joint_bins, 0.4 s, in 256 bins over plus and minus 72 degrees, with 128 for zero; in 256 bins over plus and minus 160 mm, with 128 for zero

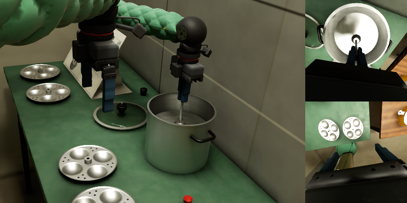R joints -3 113 19 144 -65 80 -124, 428 -348 1152, 0 0 -100, 0 -100 0, 110. L joints 85 10 -84 87 -95 94 -104, 775 -175 997, 0 0 -100, 0 -100 0, 8. Torso joints 666. Base. Camera 190 -975 1485, 46 76 -46, 88 -48 7

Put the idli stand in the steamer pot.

128 128 128 128 128 128 128 255 124 128 125 127 124 123 127 1 128 128 128 128
